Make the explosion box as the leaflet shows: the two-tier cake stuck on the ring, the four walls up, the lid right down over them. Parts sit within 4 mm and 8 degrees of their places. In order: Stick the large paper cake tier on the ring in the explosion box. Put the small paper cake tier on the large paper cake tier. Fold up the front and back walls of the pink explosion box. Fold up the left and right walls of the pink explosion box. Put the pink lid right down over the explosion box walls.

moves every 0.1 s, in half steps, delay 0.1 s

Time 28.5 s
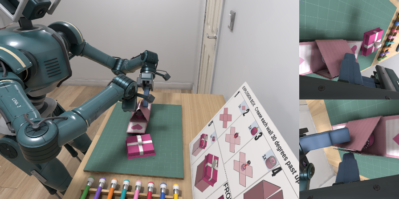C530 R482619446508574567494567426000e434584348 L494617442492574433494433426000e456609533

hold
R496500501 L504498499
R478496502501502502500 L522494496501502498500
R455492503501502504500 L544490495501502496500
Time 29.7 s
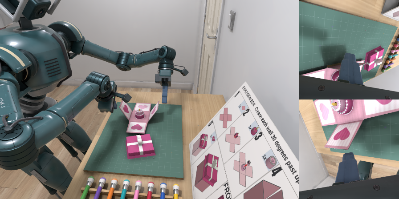C530 R462618434506583555491555417000e424578338 L513616454495584446491445417000e463597530

R523506403466500505500 L471508596536500497500
R523508422466500505500 L459510583536500497500e489484554
R530512441464500505500 L444514564536500497500
R538516455464500503500 L431516547536500497500e492484539
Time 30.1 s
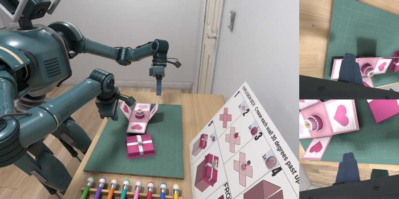C530 R467620417503594533490533406000e423573337 L505618472497595469490469406000e461594541

R544520470462500504500 L423520530536500497500e498474532
R544520480462500504500 L421518521536502497500e506464521
R540518488466500503500 L430518516532502498500e509462512
R532514490471500501500 L443514513525500500500e509470504
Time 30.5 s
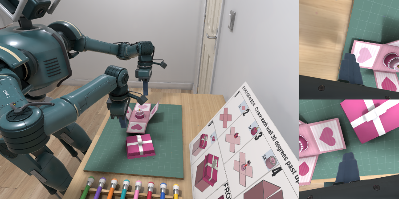C530 R475624412501600508489508401000e435571345 L490622477500600494489494401000e461588547

R519508493484500500500 L467508507515500500500e506482500
hold
R502500499
hold
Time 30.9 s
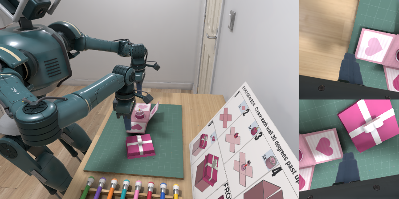C530 R478625411500600500489500401000e438571348 L486623478500600500489500401000e462586547

R500502500500500500500 L500502500
R498516501 L498516501e498496507
R496532501 L496530501499500502500e497492511
R497540503 L498538501e496500507
R499538502 L500538500e495512503
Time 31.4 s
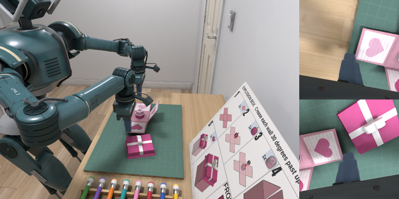C530 R477629411500600500489500401000e437573348 L485627478499600500489500401000e462585548

R501528504 L499530496e498512499
R500518506 L498518494
R500508508 L499506490
R501500510 L499500488
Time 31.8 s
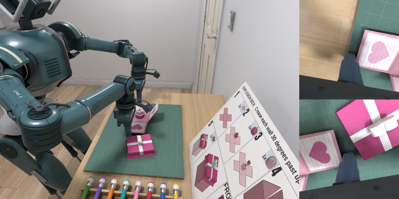C530 R477634413500600500489500401000e438575349 L485633477499600500489500401000e461587547

R502494508 L500494492
R502486506 L498486494
R500476508 L498476492
R501468510e508480506 L499468488
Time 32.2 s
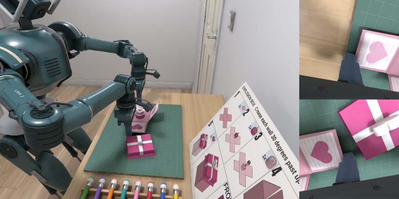C530 R478633413500600499489499401000e439574350 L485631476499600501489500401000e462586546

R500464515 L498464484
R501464518 L497464482
R502466524 L498466476
R502466531 L496468470e515472480
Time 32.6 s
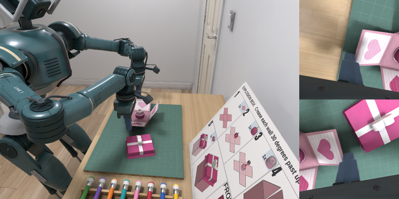C530 R478625416500600499489499401000e441570351 L485624474499600500489500401000e464583543

R503472536510498499500 L496472462490500501500e512470489
R503478543520498499500 L495478458478500502500e503488497
R504486548531498498500 L493488450468500504500e496508507
R504488548536500497500 L493490450464500505500e491520513
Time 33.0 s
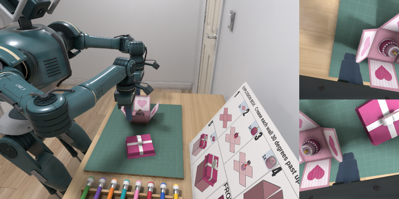C530 R478620423501600509490509401000e442570353 L484618466499600491490490401000e465580542

R504494547538500496500 L494494452462500504500e487530514
R505500542540500496500 L495500458462500504500e481544515
R506506538538500496500 L497506464462500504500e476550519
R505510534538500496500 L497510466462500504500
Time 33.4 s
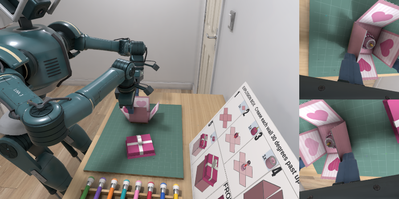C530 R480619433504593536490536407000e438576349 L483617457496593464490464407000e462588545

R504512530534500495500 L496512470466500503500
R503514526528500497500 L497514474472500503500
R502508516518500497500 L498508484482500503500
hold
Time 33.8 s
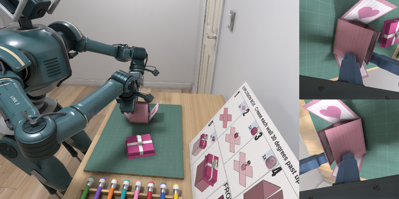C530 R480621439506583556491556418000e434582347 L482620451493583444491444418000e458595548

L500500500
R499500498 L501500502
R497494482 L503496518
R495490464 L503490536
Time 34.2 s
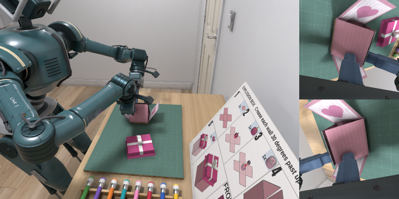C530 R480621438506582557492557419000e433582346 L482620451493582443491442419000e457595549

R493494450 L505494550
R494502444 L506502556
R495506439494500502500 L507506560506500500500
R494504437488500501500 L506502563512500499500
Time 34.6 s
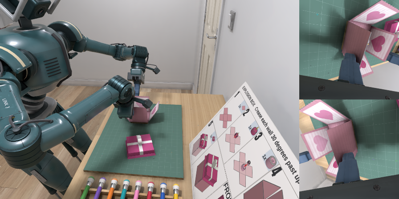C530 R479621428506582557491557418000e425581340 L483619462494582443491443419000e452594558

R495496441484500502500 L507496558516500498500
R496492453482500503500 L506492548516500498500
R499492473 L503494526512500499500
hold
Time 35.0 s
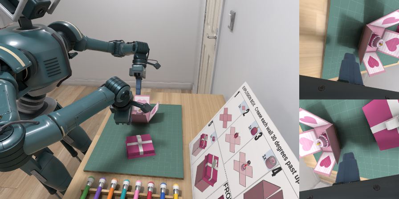C530 R478620417505588547491548413000e423578337 L485618473495588452491452413000e451590562

R499500498 L500500500
hold
R500500500498502501536 L500500500501498502540
R503500495497510503500 L502498501497490511540
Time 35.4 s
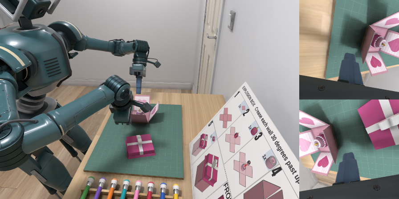C530 R478620416505588547490547412000e423578337 L485618473495588453491453412000e451590562

R508500490493520506500 L504498501493482520540
R511500487492526508500 L504498501492478525540
R511500485492528508500 L504496501492476527540
R509500485492528508500 L504494501491474527540
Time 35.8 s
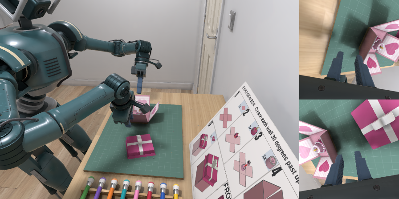C530 R479619414508591542475542413033e424576337 L485617474488585448509449415034e451591562

R508500483492528508500 L506494500491474527540
R511498485490528509500e506486500 L507496502491474529540
R510498483490530509500 L507496502493474529540
R511498485490530509500 L507496502493474529540e494500508
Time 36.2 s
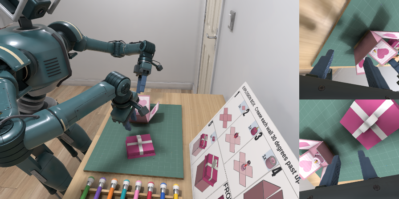C530 R481619411510594533455534417036e425574338 L487616474482578440536448422070e449592563

R508500483492530508500 L506494500491474527536
R510500483491530506500 L509494502491474527500
R510498483490528509500 L511496501491476527500
R509498485490528509500 L512496499491476527500
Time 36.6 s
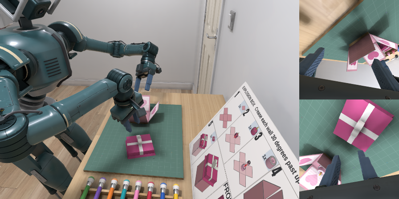C530 R483619407511596525436526428036e427573339 L488615474479570431560454435106e448593564

R509500485492530508500 L510496497491474529500
R508498483492530508500 L507498496493474529500
R508498483490528509500 L507498494492474527500
R509498485490528509500 L504500493491474527500
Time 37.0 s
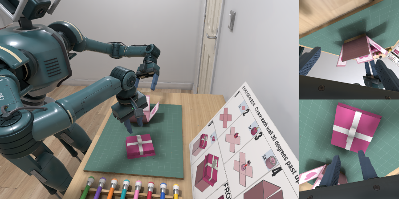C530 R485619404509598516421517442036e429571341 L490614473479561423579464450110e446595565

R509500485492530508500 L504502491491474527500
R508498483492530508500 L503504489491476527500
R508498483490528509500 L502506485491476527500
R506498484489528507500 L498518469493474529500
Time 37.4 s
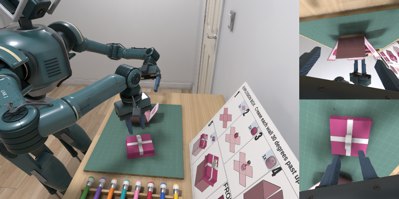C530 R487618400505600508409508459036e432570343 L491615471483551416592479468110e443598566

R507500486491528506500 L494528452493474529500
R507498486493526506500 L492532446492478525500
R505498488493522506500 L494528452493482520500
R502498493495512505500 L497516472495488512500
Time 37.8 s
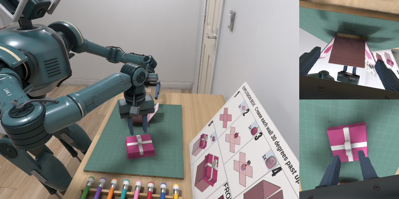C530 R488618397501600501403501478036e434569345 L490621462488544411599497486110e443603563

R501500498499504502500 L497506490
hold
hold
R500514500 L498522494502500499500
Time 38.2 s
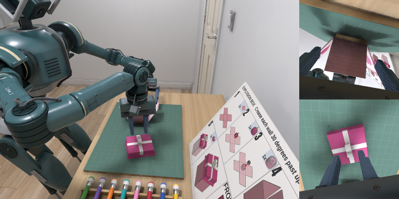C530 R488618397499600500402499481036e435569345 L490622460490542410599500489110e442604562

R500530500 L497544488
R500536500 L496544476e502514485
R501534502 L495528466500498500500
R500532500499500498500 L494514462
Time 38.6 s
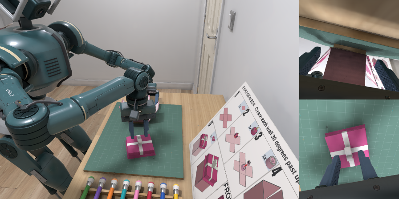C530 R488624397499600500402499481036e434572345 L489629456490542410599500489110e443607559

R500530500 L495506466
R500518500 L499500480
hold
L500500500
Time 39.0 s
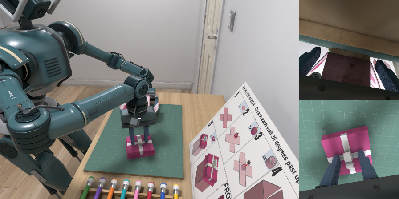C530 R488629397500600500402500481036e434574345 L489630450491543410600500490110e444608556

hold
R500500500500500500473 L500500500500500500469
hold
hold
hold
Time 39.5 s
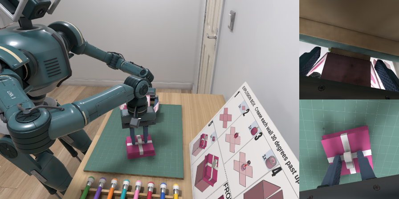C530 R488629397500600500402500481023e434574345 L489630450491542410600500490110e444608556

hold
hold
hold
hold
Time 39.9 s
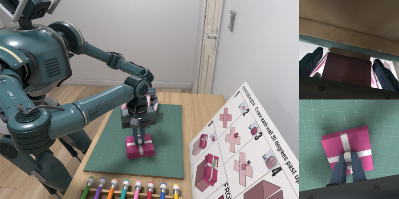C530 R488629397500600500402500481012e434574345 L489630450491542410600500490092e444608556

hold
hold
hold
hold
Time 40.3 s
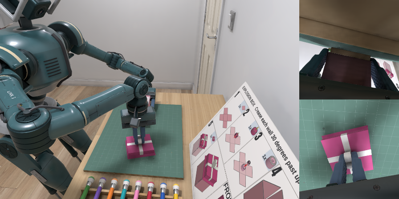C530 R488629397500600500402500481012e434574345 L489630450491542410600500490081e444608556

R500494500
R500470500
R501438502502502499500
R498414515506508500500e504460499
R496404532513512501500
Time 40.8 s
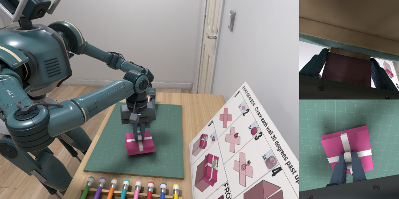C530 R488620397500600501402501482012e435569345 L489630450491542410600500490081e444608557

R493422562519516501500
R490448587523520502500
R487468602525522502500
R489476600527524501500
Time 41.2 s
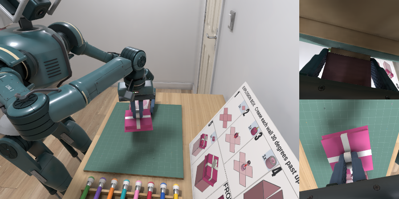C530 R487605412501599515400501495012e439566349 L489630450491542410600500490081e444608557

R491482585525522502500
R492486566521518503500
R497490538
R500496515
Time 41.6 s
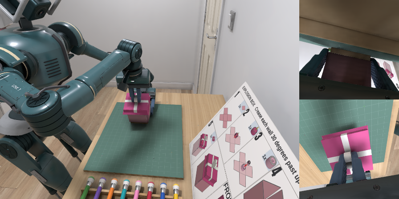C530 R485602428503595530401500510012e442567352 L489630450491542410600500490081e444608557

hold
hold
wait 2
R499518498
R500534500
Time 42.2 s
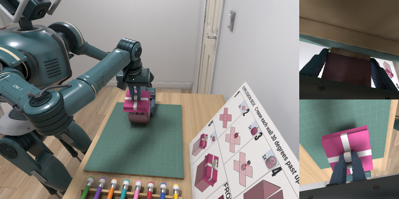C530 R485602429503595531401500510012e442568352 L489630450491542410600500490081e444608557

R499540504
R501532512
R502516522496500499500
R502500532494500500500
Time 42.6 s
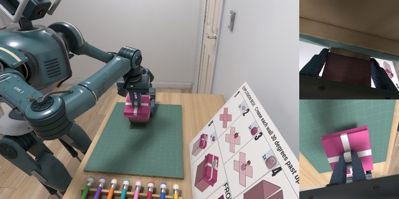C530 R485609430503595530401500510012e443570354 L489630450491542410600500490081e444608557

R504494538492500500500
R504496538490500501500
R503498534490500501500
R502498531492500500500
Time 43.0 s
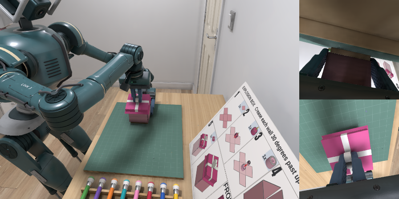C530 R486608438503597524401500510012e449568362 L489630450491542410600500490081e444608557

R503500518
hold
hold
R500498500
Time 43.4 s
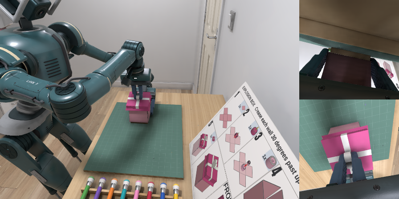C530 R486608441503598521401501510012e450567365 L489630450491542410600500490081e444608557

hold
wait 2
L500500500500500500519
hold
hold
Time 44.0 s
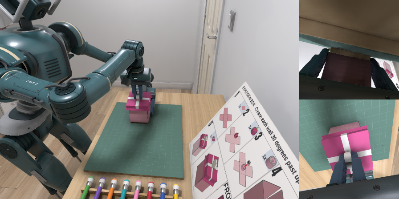C530 R486608441503598521401501510012e450567365 L489630450491542410600500490086e444608557

hold
hold
hold
L499500496
L497500482
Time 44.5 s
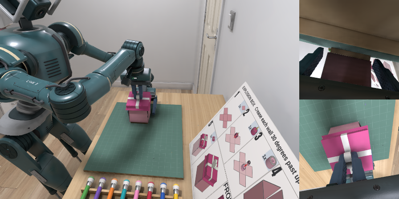C530 R486608441503598521401501510012e450567365 L489630450491542410600500490100e444608556

L495500466
L495498458
R500500500498500501500 L495498456
R501502502486500502500 L496498460
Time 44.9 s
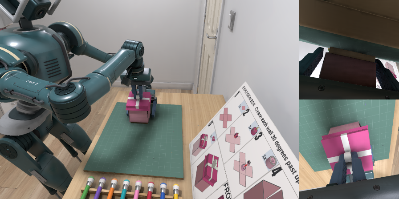C530 R486608441503598521401501510012e450567365 L488630443491542410600500490100e447609551

R502504506476500502500 L497500464
R500504508470500504500 L498500478
R500502506474500505500 L499500498
R499500502484500502500 L503498526
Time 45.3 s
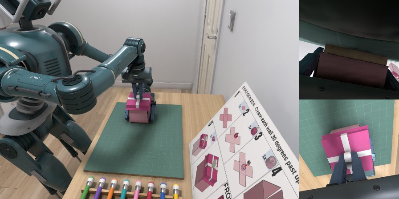C530 R486609442500600504401500510012e454563374 L487630437491543410600500490100e449610548

R500500500 L506494554
L507484577e478478551
R500502500 L508472587e476470558
R500508500 L510454588
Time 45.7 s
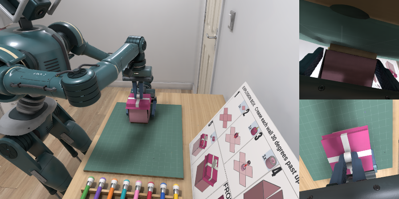C530 R487608442500600500401500510012e455562375 L488628450491543410600500490100e444606558

R500516500 L509442582
L507444568
L504458548
R500500500 L502478524500502500500
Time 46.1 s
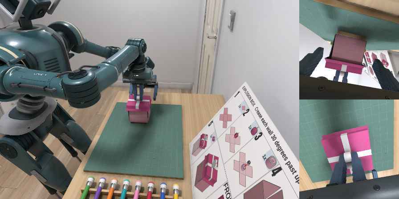C530 R486611442500600500401500510012e455563375 L490617466491543410600500490100e440599567

L502492508
hold
hold
hold
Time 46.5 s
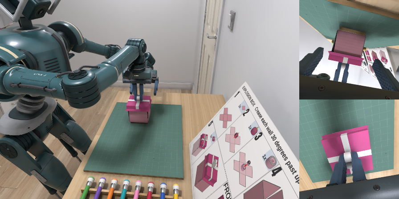C530 R486611442500600500401500510012e455563375 L490615468491542410599500490100e440599568

hold
R502502499
R504504501
hold
R500504500
R500504500
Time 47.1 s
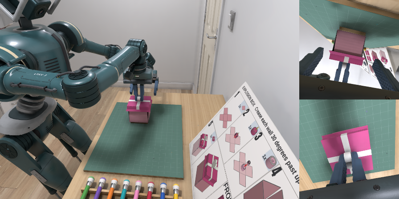C530 R487611443500600500401500510012e455564375 L490615468491542410599500490100e440599568

R500504500
R500504500
R500506500
hold
R500500500
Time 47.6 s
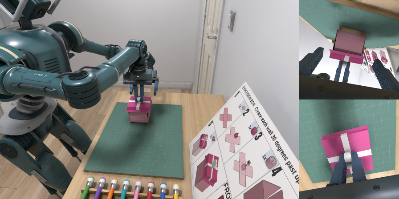C530 R487612443500600500401500510012e455564375 L490615468491542410599500490100e440599568

hold
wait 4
R500500500500500500524
hold
hold
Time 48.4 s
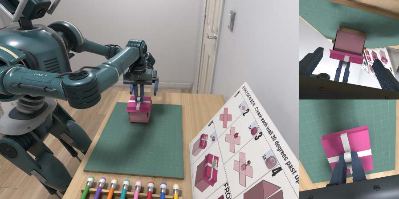C530 R487612443500600500401500510019e455564375 L490615468491542410599500490100e440599568

hold
hold
hold
R500496500
